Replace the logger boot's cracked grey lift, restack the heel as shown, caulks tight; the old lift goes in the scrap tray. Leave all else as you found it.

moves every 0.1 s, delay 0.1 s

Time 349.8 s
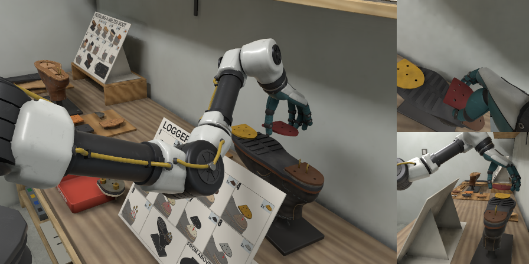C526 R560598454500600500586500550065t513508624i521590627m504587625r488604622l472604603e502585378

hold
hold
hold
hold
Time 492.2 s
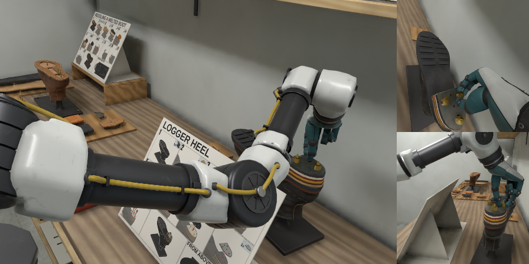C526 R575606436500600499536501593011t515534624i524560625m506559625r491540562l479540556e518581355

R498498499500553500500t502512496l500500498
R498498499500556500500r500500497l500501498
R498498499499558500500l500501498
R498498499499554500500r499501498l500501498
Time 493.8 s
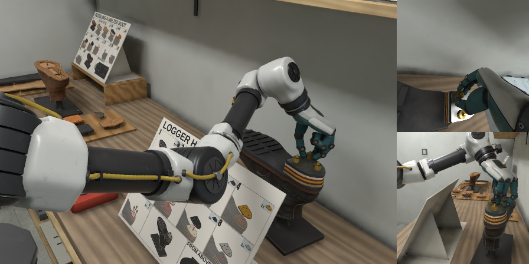C526 R575606436500600500599500511014t516532624i524561625m507560625r490541556l478542551e504585372

R499498499500451500500i500502500m500502500r500499502l500499501
R498498499500451501500m500502500r500499504l501497503
R498498499501451501500l500499504
R498497499501453501500t500499500r500500506l500499503
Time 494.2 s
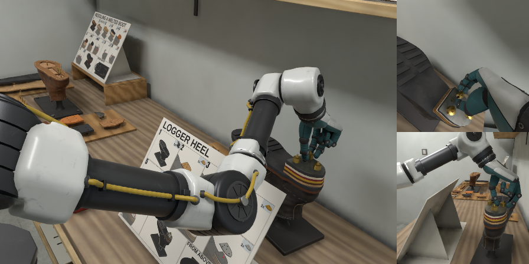C526 R575607435500600499570501572019t515530624i524564625m507564625r490540558l478541552e514586357

R499497499501454500500r500500505
R499497500501459500500r500500504l500500503
R499498500501465501500
R497498499501477501500r500500502
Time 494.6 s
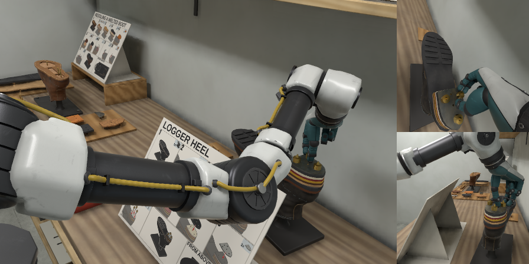C526 R575606435501600499514501599020t515529624i524564625m507565625r490540564l478540556e518578357

Rl500500502
R498497497500498499500
R499497497l501499502
Rl501499501
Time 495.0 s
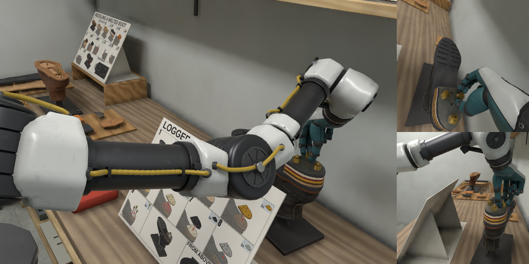C526 R575606436500600500493500600020t515529624i524564625m507565625r490540566l478540559e518572362

R498498499500501500500t500504500i500496500m500496500
R498498499500502500500
R498498499500502500500i500495500m500496500
R498498498500502500500t500499500i500495500m500495500
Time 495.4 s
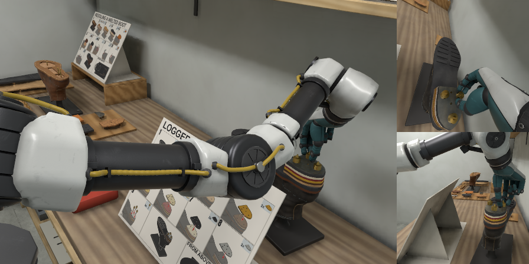C526 R575606436500600500494500600015t515531624i524561625m507562625r490540566l479539560e518572362

R498497499500503500500t500502500i500499500m500499500
R498498498500505500500t501508498i499498499m500498499r500500498l500500498
R498498498500511500500t501513496i499497498m499497497r500500497
R498498498500523500500i499496498m499496498l501500497
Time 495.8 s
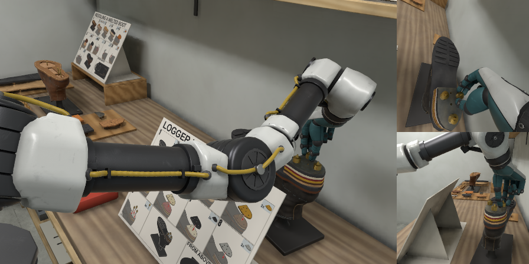C526 R575606436500600500499500600013t515531624i524559625m507560625r490540566l479539559e518573361

R498498499500534500500t501512497i499494498m499494498r500500497
R498497499500541500500t502511497r500500497l501501497
R498498500500544500500m500495498r500500497
R499498500500549499500r500500497l500500498
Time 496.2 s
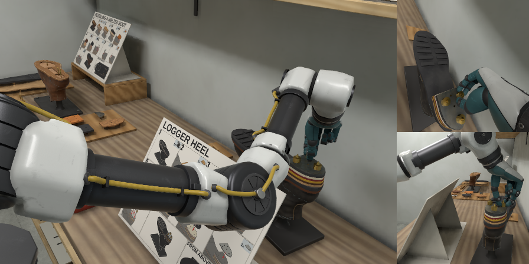C526 R575606435500600499540501592010t514534624i524559625m506559625r490540562l479539556e518582354

R499498499500554499500r500500497l500500498
R499498499500558500500
R499498499500558500500r500501498l500501498
R499498499500551499500
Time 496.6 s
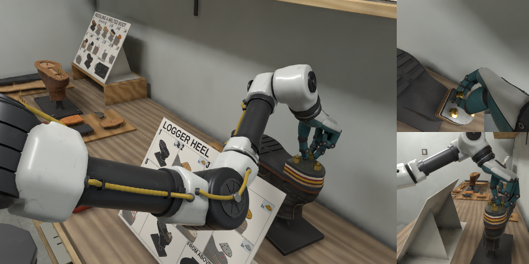C526 R575606436499600500591500541010t515534624i524559625m506559624r491540559l479540553e508587364

R498497499499542499500
R498497499499527500500m500496499r499501499l500501499
R499497499499512500500
R499497498
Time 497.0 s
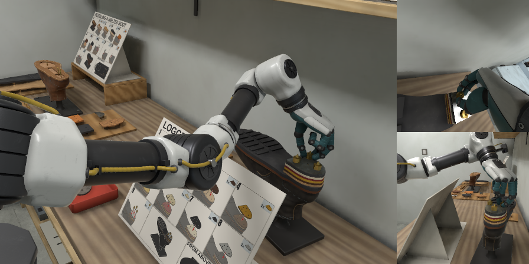C526 R575606436500600500599500483010t514534624i524559625m506559625r490541557l479541552e500580380

Rr500501499
hold
R499498499500495500500t501507498i499497499m500498499
R499498498500484500500t500501500i500499500m500499500r500499500
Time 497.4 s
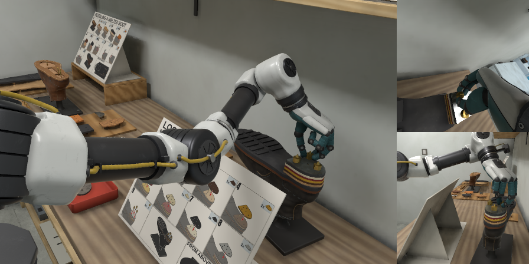C526 R575606436500600500598500481010t515533624i524559625m506558625r490542556l478542551e499579380

R499498498500471500500t500498500i500502500m500502500
R499498498500460500500t500496500i500504500m500504500
R499498499500453501500m500504500
R498498499500451501500
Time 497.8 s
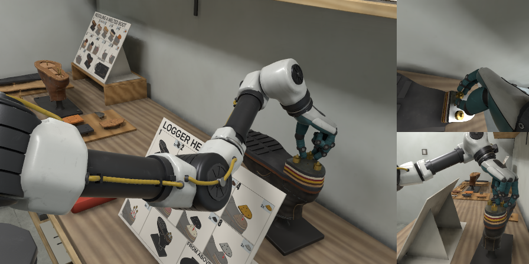C526 R575606436501600500597499524016t515530624i524562625m506561625r490541556l478541551e504586371

R498498499500450500500i500501500m500502500r500499502l500499501
R497498499501451500500i500501500m500502500r500499506l500499503
R498498499501451501500i500501500r500500505l501497504
R498498500501454501500i500501500r500500503l501499505
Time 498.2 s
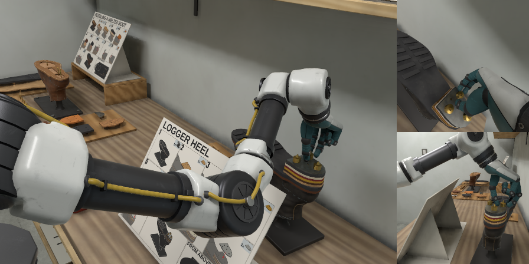C526 R575606435501600499560500580020t515529624i524563625m506564625r490540560l478540553e514586356

R499497500501456501500r500500502l500500503
R499498500500461500500i500501500r500500502l500500503
R498498500500468500500r500500502
R496498500501480500500r500500502l500500502
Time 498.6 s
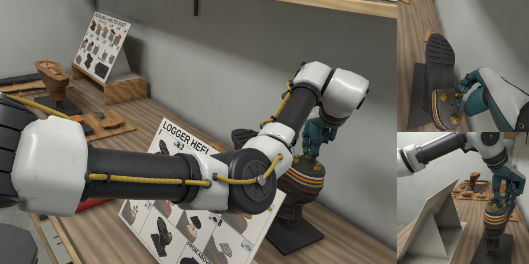C526 R576606436501600499506501600020t515529624i524564625m506564625r490540563l479539558e518576358

Rr500500502
R498498497500498500500r500500502
hold
hold
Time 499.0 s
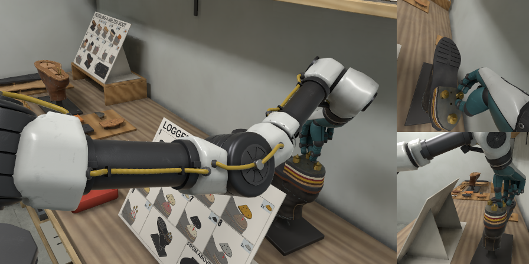C526 R575606436500600500493500600021t515529624i524565625m506564625r490540566l478539559e518571363

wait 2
R498497498500501500500t500505500i500496500m500496500
R498497498500502500500
R498498498500503500500i500496500m500496500
R498498498500503500500t500499500i500496500m500496500
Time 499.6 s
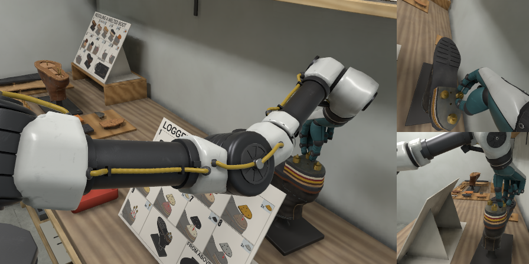C526 R575606436500600500494500600016t515531624i524562625m506561625r490540566l478539559e518571363

R498498498500505500500t500501500i500499500m501500500
R498498498500508500500t501506498i499499499m500499499r500500499
R498498498500519500500t501511497i499497499m500498498r500500497l501500498
R498497498501530499500t502513496i499495498m500495498
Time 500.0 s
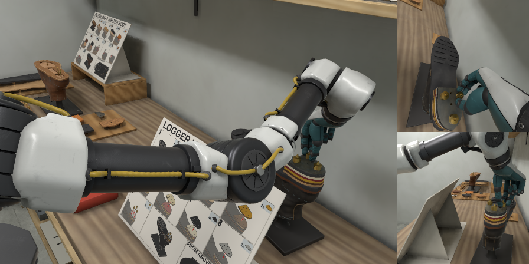C526 R575606436500600499502501600013t515531624i524560625m506560625r490540566l478539559e518574361

R497497499501539499500r500500497l501501497
R497497499500544500500r500500497
R498497500500549500500i499494498r500500497l500500498
R498498500500553500500r500500497l500500498
